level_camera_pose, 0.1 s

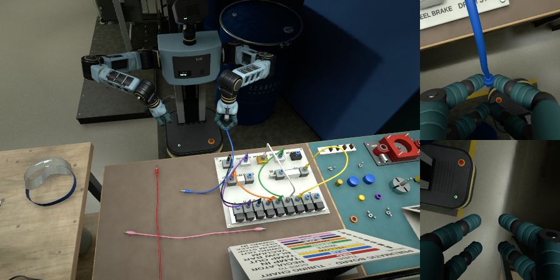R -184 905 748, 26 96 12, 35 3 -94, 18, tips 19 -17 131, 19 17 131, -19 17 132, -19 -17 131. L 87 832 667, -2 99 -11, -99 0 11, 5, tips 18 9 130, 19 -12 131, -19 -5 130, -19 5 130. Base. Camera 1786, 2 82 57, 100 -3 0
R454726437526596512535503406018t500500500i500500500m500500500r500500500 L522708417498599489401500511005t500500500i500500500m500500500r500500500 B500500500

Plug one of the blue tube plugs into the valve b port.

L522702409497599486402500518000t500479488i500535476m500531477r500469477
